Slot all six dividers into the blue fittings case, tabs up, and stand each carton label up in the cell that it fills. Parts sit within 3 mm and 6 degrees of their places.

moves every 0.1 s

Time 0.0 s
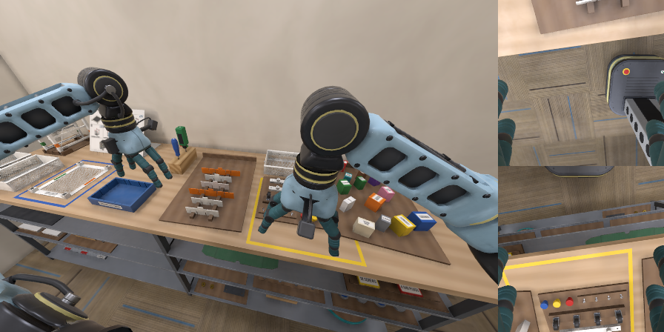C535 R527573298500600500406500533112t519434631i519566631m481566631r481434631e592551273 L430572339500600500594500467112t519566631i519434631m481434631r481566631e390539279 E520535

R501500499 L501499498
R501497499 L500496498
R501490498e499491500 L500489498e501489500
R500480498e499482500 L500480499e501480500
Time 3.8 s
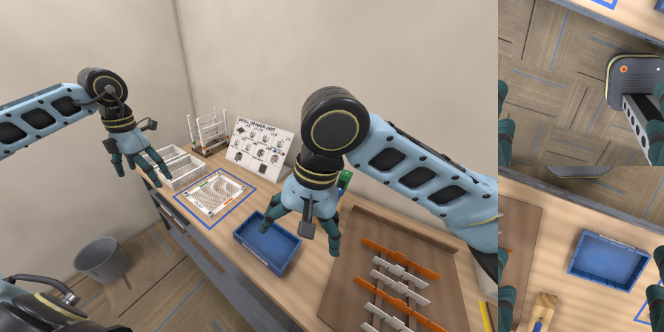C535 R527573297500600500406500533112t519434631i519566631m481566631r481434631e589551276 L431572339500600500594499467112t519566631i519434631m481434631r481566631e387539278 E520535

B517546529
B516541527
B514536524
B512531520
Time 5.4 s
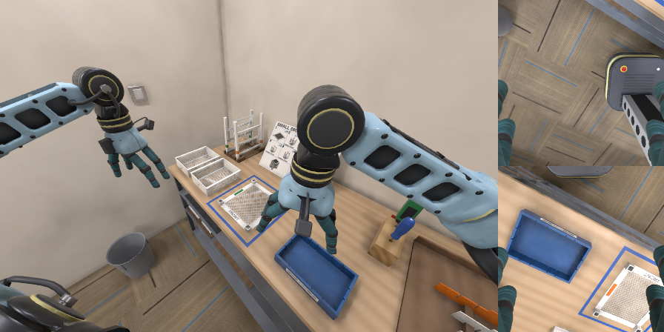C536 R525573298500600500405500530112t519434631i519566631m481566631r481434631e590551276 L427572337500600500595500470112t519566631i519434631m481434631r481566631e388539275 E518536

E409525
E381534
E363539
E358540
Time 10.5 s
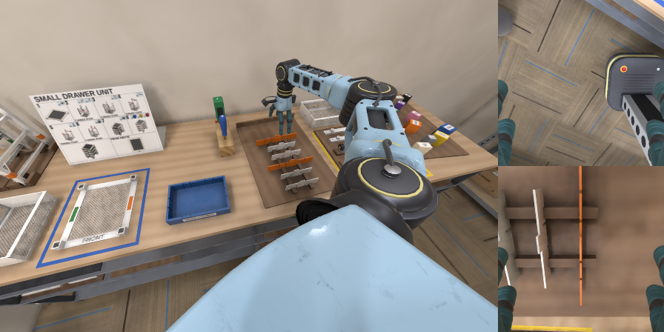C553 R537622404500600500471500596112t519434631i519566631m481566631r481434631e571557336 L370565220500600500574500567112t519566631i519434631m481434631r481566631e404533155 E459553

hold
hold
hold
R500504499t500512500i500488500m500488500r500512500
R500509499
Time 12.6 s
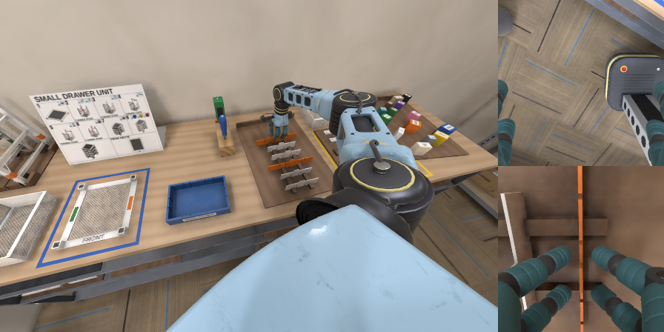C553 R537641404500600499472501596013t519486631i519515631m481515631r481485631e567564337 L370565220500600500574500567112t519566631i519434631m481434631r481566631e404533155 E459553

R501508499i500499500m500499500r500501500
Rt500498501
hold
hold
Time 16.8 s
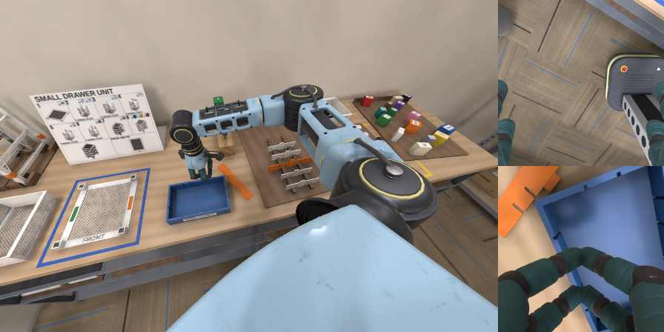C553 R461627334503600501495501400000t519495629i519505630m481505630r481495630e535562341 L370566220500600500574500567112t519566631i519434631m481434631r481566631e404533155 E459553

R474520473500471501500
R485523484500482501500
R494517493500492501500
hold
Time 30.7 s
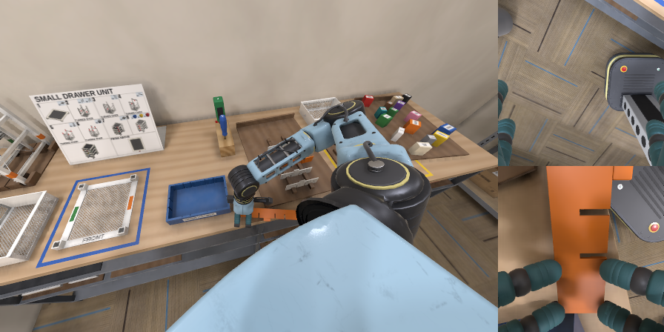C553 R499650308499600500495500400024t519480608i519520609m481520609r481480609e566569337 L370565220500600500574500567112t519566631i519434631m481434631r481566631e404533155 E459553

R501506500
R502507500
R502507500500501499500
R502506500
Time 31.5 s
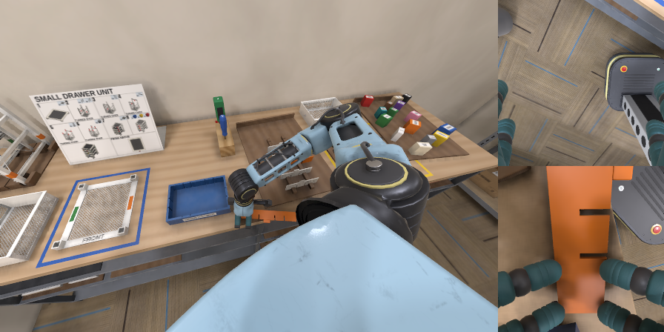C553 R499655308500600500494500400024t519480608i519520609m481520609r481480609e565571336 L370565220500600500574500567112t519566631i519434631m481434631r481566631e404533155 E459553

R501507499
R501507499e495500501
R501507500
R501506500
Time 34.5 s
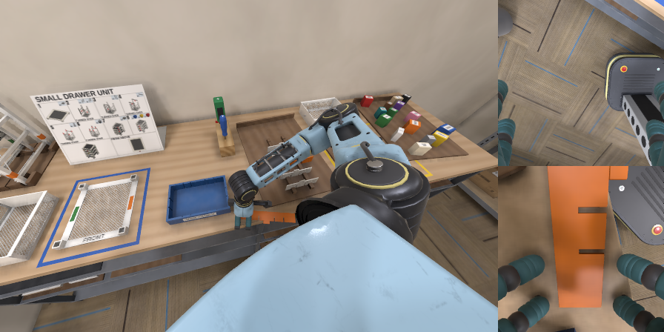C553 R499656309500600500494500400051t519466617i519533617m481534617r481466617e564571337 L370566220500600500574500567112t519566631i519434631m481434631r481566631e404533156 E459553

R501482500500500500500r500498500
R501473499t500502499i500497499m500497499r500503499
R501468499t500506498i500492497m500491497r500509497
R501468500t500502499i500496499m500496499r500503499
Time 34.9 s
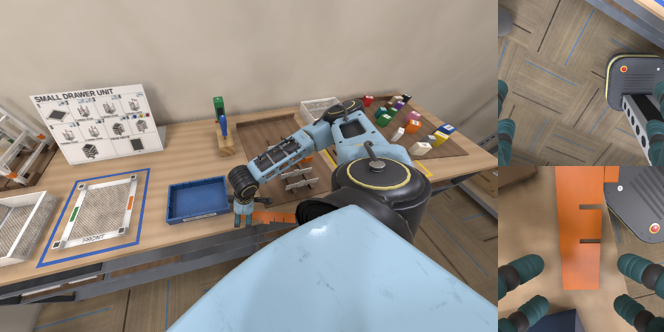C553 R499648308500600500494500400048t519468616i519532616m481532617r481468616e566568337 L370566220500600500574500567112t519566631i519434631m481434631r481566631e404533155 E459553

R501472500t500505499i500493498m500493498r500507498
R501479500t500499500i500502500m500503500r500497500
R501487499i500503500m500503500
Rr500496500
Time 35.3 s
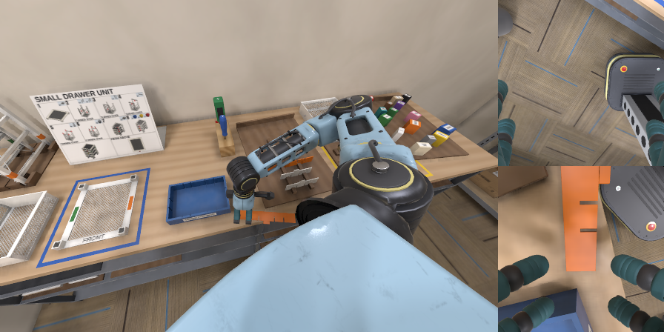C553 R499641308500600500494500400044t519469616i519530615m481530615r481470615e568566337 L370566220500600500574500567112t519566631i519434631m481434631r481566631e404533155 E459553

Rr500498500
Rt500499500
hold
hold
B497502500
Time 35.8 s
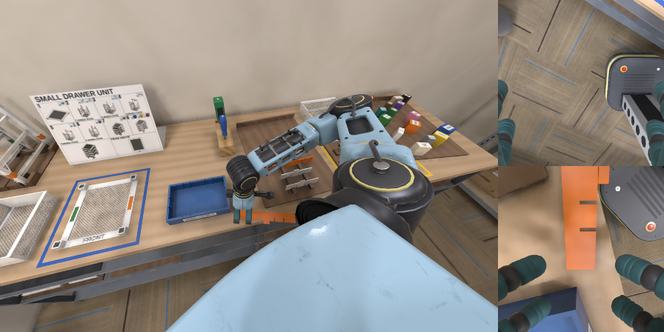C553 R499640308500600500494500400047t519468616i519532615m481532616r481468615e568565337 L370566220500600500574500567112t519566631i519434631m481434631r481566631e404533155 E459553

B490506500
B480512500
B471518500
B462523500
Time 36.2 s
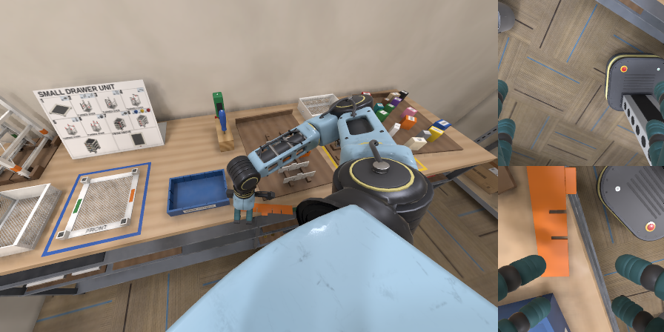C553 R500640307500600500494500400048t519468616i519532615m481532616r481468615e567565338 L371565220500600500574500567112t519566631i519434631m481434631r481566631e404533156 E459553

R500499497 B455527500
B449531500
B445533499
B443534499
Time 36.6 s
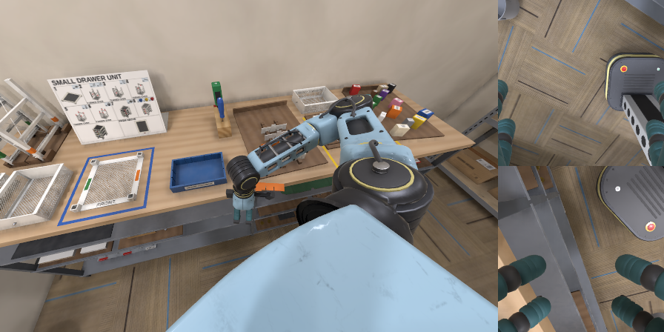C553 R499640308500600500494500400048t519468616i519532615m481532616r481468615e567565340 L370566220500600500574500567112t519566631i519434631m481434631r481566631e403533158 E459553

B444534500
B446533500
B449531500
B455527500
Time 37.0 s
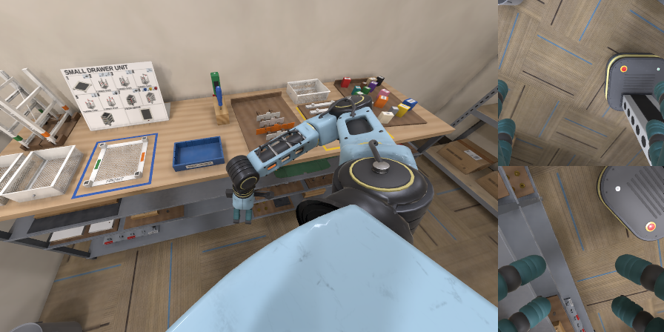C552 R499640309500600500494500400048t519468616i519532615m481532616r481468615e567566338 L370566220500600500574499567112t519566631i519434631m481434631r481566631e404533156 E459553

B462523500
B470518500
B479513500
B490506500
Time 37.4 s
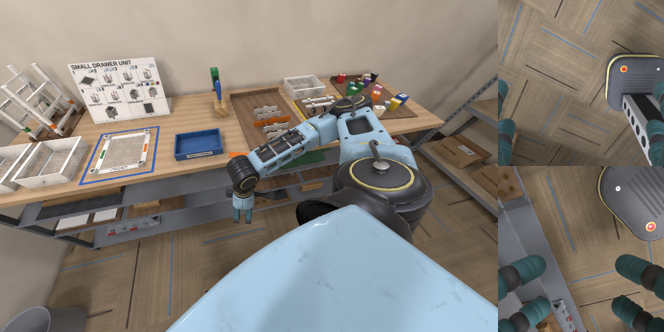C552 R499640309500600500494500400048t519468616i519532615m481532616r481468615e567566339 L370566221500600501574499567112t519566631i519434631m481434631r481566631e403533157 E459553

hold
hold
B500500500
Rt500495506i500506506m500506506r500494506
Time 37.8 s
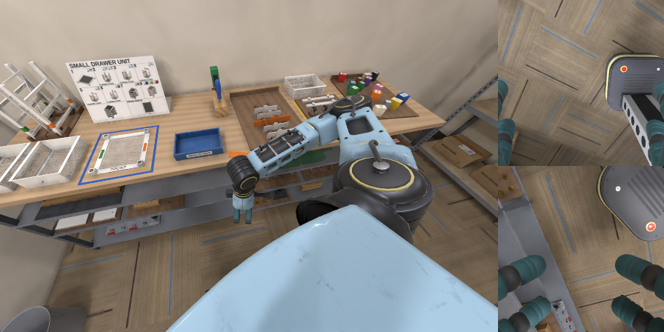C553 R499640308500600500494500400048t519468616i519532615m481532616r481468615e567565336 L370566220500600500574500567112t519566631i519434631m481434631r481566631e404533154 E459553

Rt500483513i500517513m500517513r500483513
Rt500473515i500528515m500528515r500472515
Rt500473509i500524511m500524511r500476511
Rt500483503i500520504m500520504r500480504
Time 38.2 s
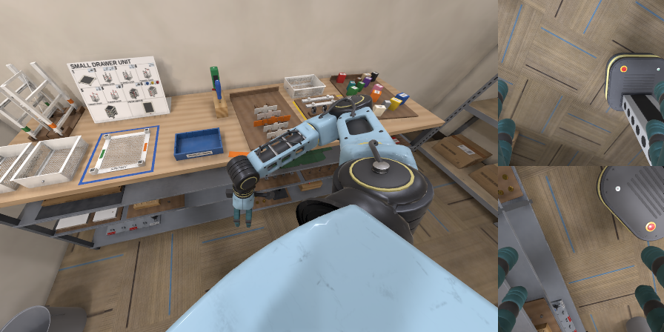C553 R499640308500600500494500400103t519439631i519558631m481558631r481442631e567565337 L370566220500600500574500567112t519566631i519434631m481434631r481566631e404533155 E459553

Rt500492500
Rt500497500i500506500
Rr500498500
R501500501500502500500
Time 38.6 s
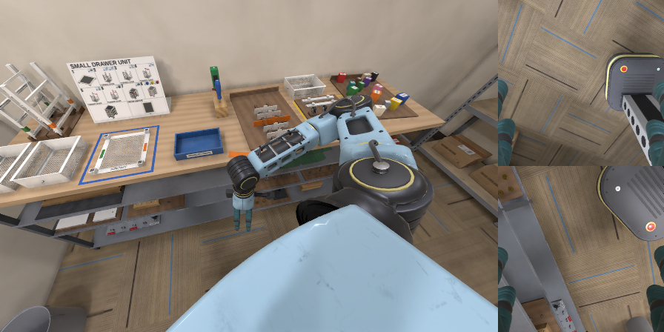C553 R499640308500600500494500400112t519434631i519566631m481566631r481434631e567565337 L370566220500600500574500567112t519566631i519434631m481434631r481566631e404533155 E459553

R502499505498508500500
R504499511496516501500
R507499519493526502500
R509499525491535503500
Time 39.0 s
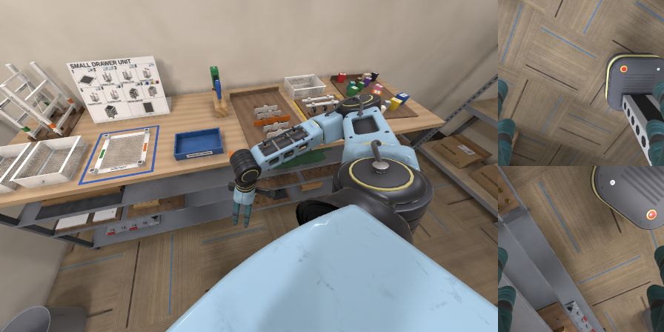C553 R500640312498600495473494404112t519434631i519566631m481566631r481434631e571564336 L370566220500600500574500567112t519566631i519434631m481434631r481566631e404533155 E459553

R510498529490541505500
R510498530490543506500
R510498530490544508500
R510498530491544509500
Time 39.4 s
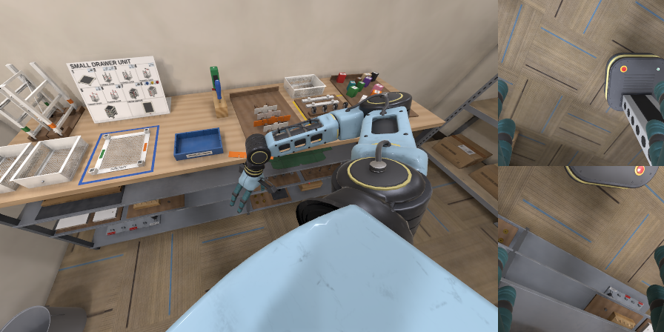C553 R503639322486598486431480430112t519434631i519566631m481566631r481434631e581560331 L370566220500600500574500567112t519566631i519434631m481434631r481566631e404533155 E459553

R511498530493545510500
R511498530494545511500
R511498530496545512500
R511499529497544512500
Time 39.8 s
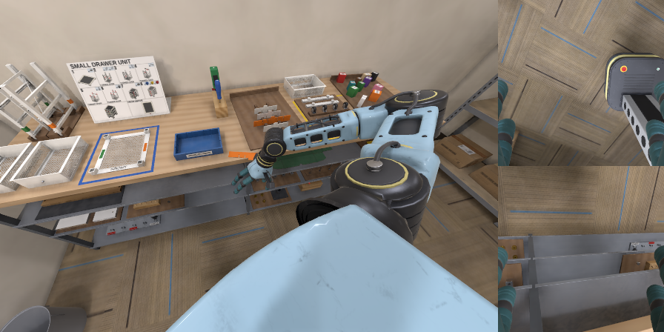C553 R506639333467594492409466476112t519434631i519566631m481566631r481434631e591555324 L370566220500600500574500567112t519566631i519434631m481434631r481566631e404533155 E459553

R511499529499544513500
R511499528500544513500
R510498528502544513500
R510498527503544512500
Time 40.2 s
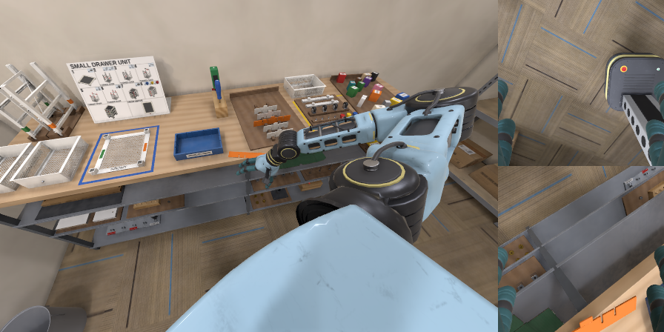C553 R509639343455588513415453523112t519434631i519566631m481566631r481434631e596551319 L370566220500600500574500567112t519566631i519434631m481434631r481566631e404533155 E459553

R509498527505544511500e507501492 Le500500500
R509498526507544511500
R508498527509545510500
R507498527510545509500
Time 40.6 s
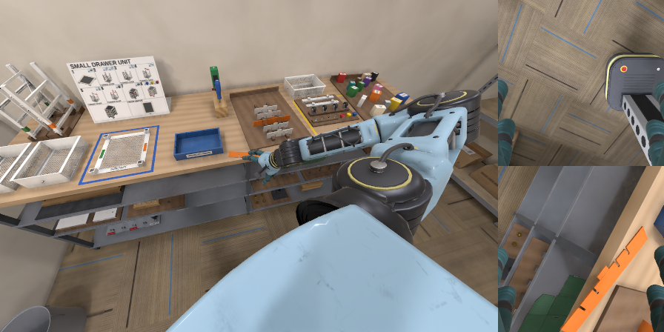C553 R512638353459582541443442558112t519434631i519566631m481566631r481434631e598552317 L370566220500600500574500567112t519566631i519434631m481434631r481566631e404533155 E459553

R506497528512544508500
R505496527512541507500
R504496522511534505500
R503497515509525503500
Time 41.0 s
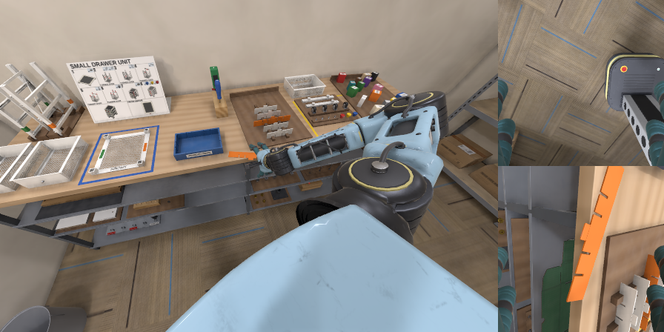C553 R514638362478573565477432569112t519434631i519566631m481566631r481434631e592556323 L370566220500600500574500567112t519566631i519434631m481434631r481566631e404533155 E459553

R502498508506515501500
hold
hold
hold
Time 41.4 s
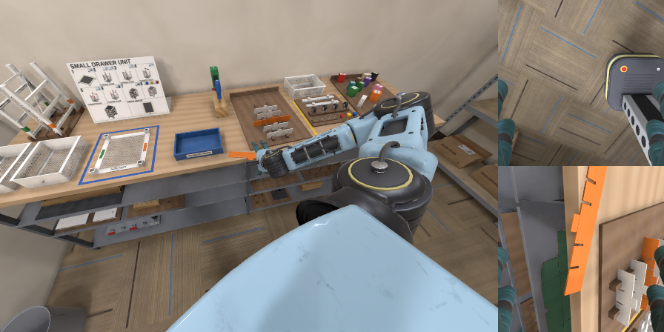C553 R514637364483570569484429568112t519434631i519566631m481566631r481434631e589558326 L370566220500600500574500567112t519566631i519434631m481434631r481566631e404533155 E459553

R500501500501500500500t500501500i500499500m500498500r500502500
R500506500506500501500t500512500i500488500m500487500r500513500
R501512501513500503500t500512500
R501519501521500504500t500511500i500489500m500488500r500512500
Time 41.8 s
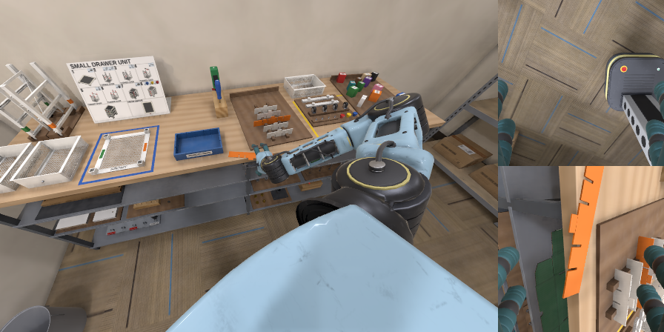C553 R514639364483566573485425564099t519443631i519558632m481557631r481443631e587560327 L370566220500600500574500567112t519566631i519434631m481434631r481566631e404533155 E459553

R500524500526500506500t500511500i500489500m500489500r500511500
R499527500530500507500t500511500i500489500m500488500r500512500e462537515
R499528500531499508500t500511500i500489500m500488500r500512500
R499528500532499508500t500511500i500489500m500489500r500511500
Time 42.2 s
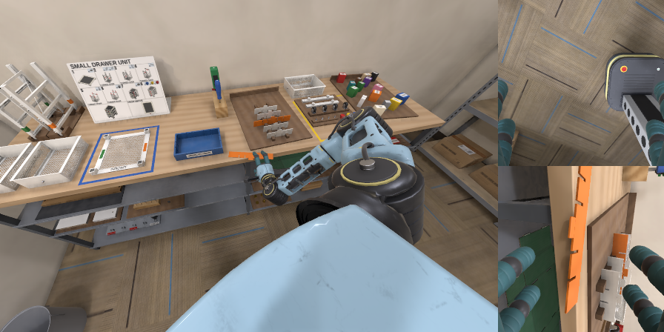C553 R514648366479534592492406533072t519457631i519545631m481543631r481457631e576571332 L370566220500600500574500567112t519566631i519434631m481434631r481566631e404533155 E459553

R499528500531499508500t500511500i500489500m500489500r500511500
R499524499527499507500t500511500i500489500m500488500r500512500
R499519499521500505500t500512500i500489500m500488500r500512500e474540486
R500511499513500503500t500512500i500488500m500488500r500512500e486526488
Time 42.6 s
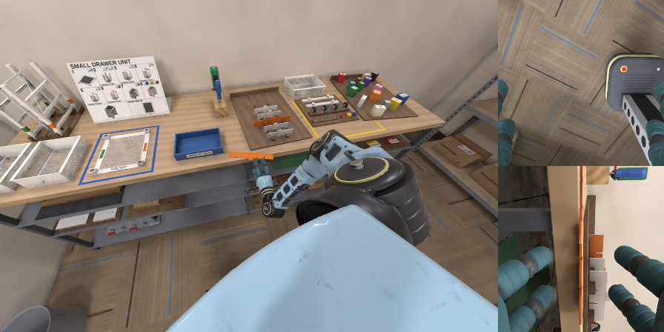C553 R514656366476503597499400503046t519471632i519533632m481530631r481470631e563587329 L370566220500600500574500567112t519566631i519434631m481434631r481566631e404533155 E459553

Rt500506500i500488500m500489500r500511500
Rt500506500i500494500m500494500r500506500
Ri500494500m500496500r500504500
Rt500505499i500495499m500495499r500505499
